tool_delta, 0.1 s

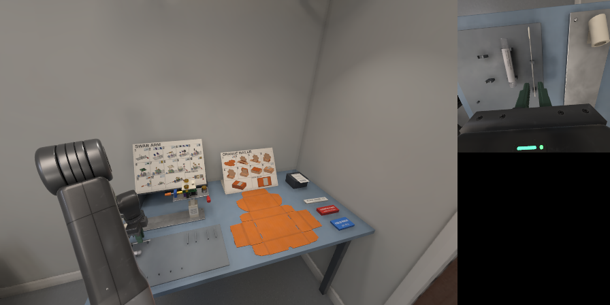R -418 662 502, 0 100 0, -25 0 97, 16. Camera 707, 0 40 92, 100 0 0

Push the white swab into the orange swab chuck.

R500501514
